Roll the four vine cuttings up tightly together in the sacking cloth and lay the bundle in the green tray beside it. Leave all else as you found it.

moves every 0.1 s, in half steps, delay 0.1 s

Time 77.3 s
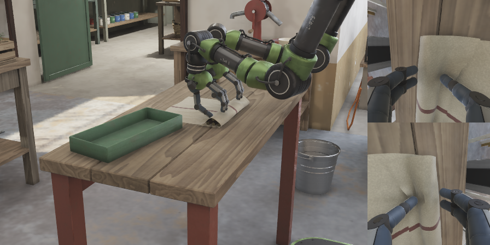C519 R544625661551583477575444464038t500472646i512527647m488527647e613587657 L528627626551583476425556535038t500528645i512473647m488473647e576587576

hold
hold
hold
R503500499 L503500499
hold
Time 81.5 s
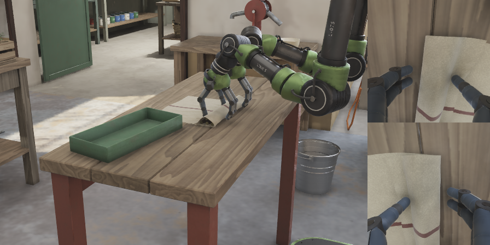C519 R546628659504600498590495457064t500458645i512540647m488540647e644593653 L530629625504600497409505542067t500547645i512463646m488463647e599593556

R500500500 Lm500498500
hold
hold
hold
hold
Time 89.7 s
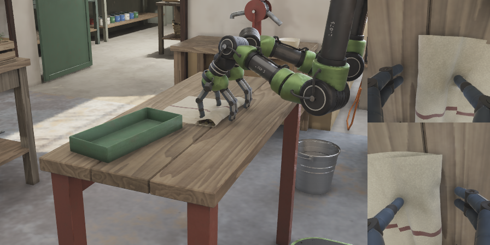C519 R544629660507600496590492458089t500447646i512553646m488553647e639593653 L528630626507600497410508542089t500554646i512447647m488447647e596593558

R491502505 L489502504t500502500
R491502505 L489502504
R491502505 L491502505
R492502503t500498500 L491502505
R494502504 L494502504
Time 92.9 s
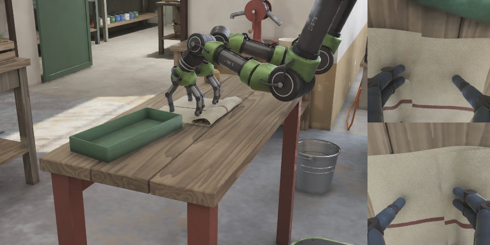C519 R518629672504600499590496457083t500450646i512550647m488550647e616588656 L501629639503600498410504543083t500550645i512451647m488450647e578588574

hold
R501502503t500499500 L503502497i500499500
R500504504i500501500m500501500 L502506495t500501500m500499500
R501508503 L502510495
R502510501 L503510497
L503508499498500499500
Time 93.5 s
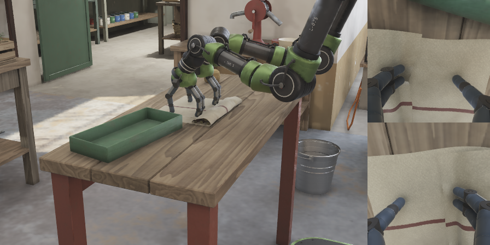C519 R518630673504600499590496457084t500449646i512550647m488550647e616588656 L502631639503600498410504543084t500551645i512450647m488449647e579588574

R503508499498500499500 L503506499
L502506501
hold
L502506501
Rt500499500
L503506499
hold
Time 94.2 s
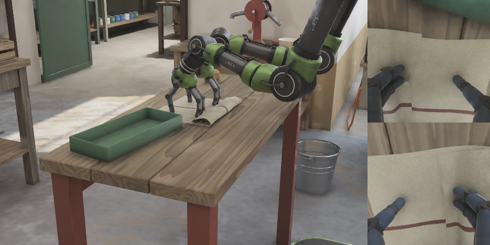C519 R518630673503600499590497457085t500449645i512551647m488551647e617588656 L502631639502600498410503542084t500551645i512450647m488449647e579588574

hold
R504506502501500498500 L503506499501500498500t500501501
R504508502500500500500t500497501i500502500m500502500 L504506500500500500500t500503501i500498500m500498500
R504508500t500496501 L505506498
R506508501500500500500t500494501i500503500m500503500 L505508498500500500500t500506500i500496500m500497500
R507508499t500495500 L505508498
R507508499t500494500i500504500m500504500 L505508498t500507499i500496500m500496500
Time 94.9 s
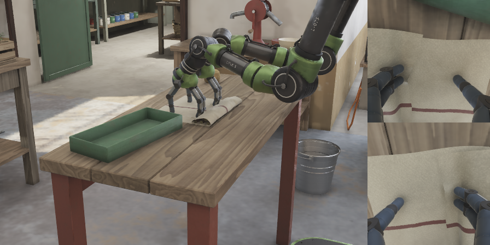C519 R518630673501600500590499457090t500445646i512552647m488552647e618588656 L502631639501600499409501542089t500554646i512448647m488447647e580589573

R508508497t500495499i500504500m500504500 L506506496t500506499m500496500
R508506497t500493499i500506500m500507500 L508506497t500508499i500495500m500494500
R508506497i500505500 L508506497i500495500m500494500
R508506497t500493499i500507499m500508499 L508506497t500508499i500494499m500493499
R508506497 L506506496i500494499m500494499
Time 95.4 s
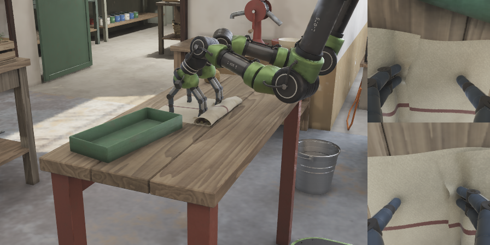C519 R519630672501600499590498457101t500440645i512558647m488558647e619589656 L503631638501600499409502542100t500560645i512443647m488443647e580589572

L506504496m500495499
Rm500499500 Li500499500
Ri500501500 L503504497t500502500i500502500m500498500
R503504499t500499500m500497500 Lt500501500m500499500
Rt500500501i500500501m500497501 Lt500496501i500503501m500503501
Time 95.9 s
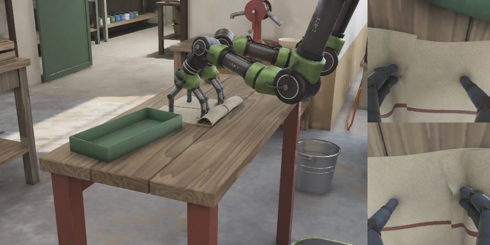C519 R520631672501600500590499457108t500436645i512562646m488561646e620589656 L504631638501600499409501542109t500564645i512440646m488438646e581589572

Rt500501501 Lt500491502i500505502m500507502
Ri500499501 Lt500488502i500507501m500509501
Rt500504501i500497501m500496501 Li500507501m500508501
Rt500510502i500493501m500492501
Rt500517502i500488501m500487501 Lm500504500
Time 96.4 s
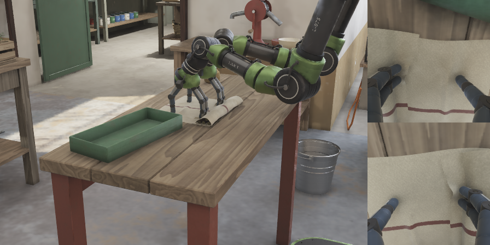C519 R520630672501600499590498457104t500438646i512560647m488558647e619589656 L504631638501600499409501542094t500556646i512445647m488444647e581589572

Rt500519501i500486501m500486501 Lt500497500
Rt500514500 Lt500498500m500502500
Ri500493500m500493500 Lt500499500i500501500
Rt500504499i500495499m500495499
hold
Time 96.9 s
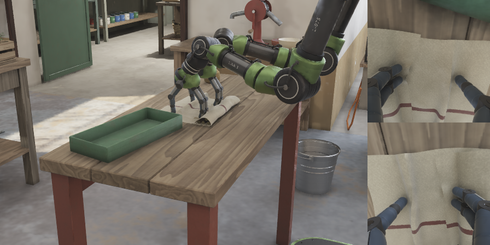C519 R520630672501600499590498457077t500453646i512547647m488545647e619589656 L504631638501600499409501542093t500556646i512445647m488446647e581589572

Ri500497499 Lm500499500
Ri500497500m500497500 Lt500500499
hold
Rt500502500m500498500
Ri500499500 Lt500500501
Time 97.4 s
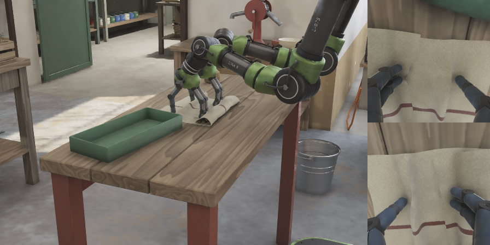C519 R520630672501600499590498457076t500453645i512546647m488545647e619589656 L504631638502600499409502542093t500556645i512445647m488446647e581589572

R505508498t500497500i500504500m500504500 L503506497t500502501i500498500m500498500
R507508499m500505500 L506506496t500504501i500496500m500496500
R508508497t500487500i500514500m500515500 Lt500508500i500492500m500492500
R508508497t500495500i500505500m500506500 L506506496t500506500
R508508497t500487500i500512500m500513500 L507506494t500509499i500491499m500490499
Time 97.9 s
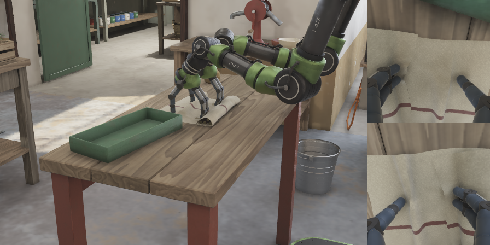C519 R521630672501600499590498457092t500445645i512554647m488554647e620589656 L504631638501600499409501542105t500562646i512439647m488440647e581589572

R508506497t500492500i500507500m500508500 L509506495t500509499i500492499m500491499
R508506497t500484499i500516499m500517499 L509506495t500508499i500492499m500491499
R508506497t500485498i500514498m500514498 Lt500506500i500498500
Rt500487498i500512498m500509499 Lt500504500
Rm500501500 Lt500502500
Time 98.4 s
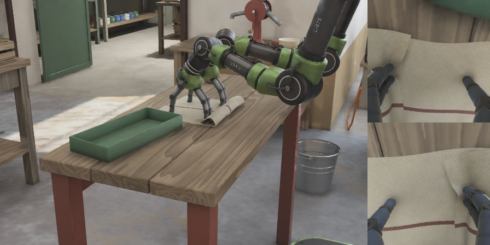C519 R522631671501600499590499457123t500430645i512569646m488570646e621589655 L505631637501600499409501542121t500570645i512432647m488431647e582590571

Rt500495499 Lt500495501i500503501m500503501
Rt500508503i500495502m500494502 Lt500488502i500507502m500508502
Rt500519504i500488503m500488503 L503506497t500482503i500512503m500513503
Rt500527505i500481504m500482504
R503506497t500526504i500481503m500483503 Lt500490501i500507501m500508501
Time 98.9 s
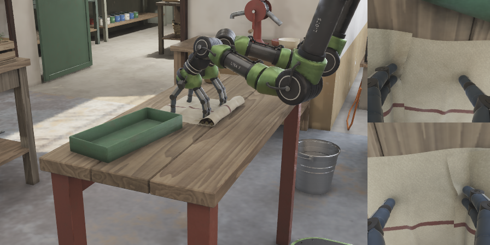C519 R522630671501600500590499457101t500442648i512559649m488559649e621589655 L505631637501600499409501542100t500558648i512440649m488440649e582590571

Rt500516501i500488501m500489501 Lt500498500i500502500m500502500
Rt500505500i500496500m500496500 Lt500501499i500500499m500500499
Rt500499499i500500499m500500499 Lt500502499i500499499m500499499
Rt500498499i500500499m500500499
Rt500498499i500500499m500500499 Li500500499m500500499
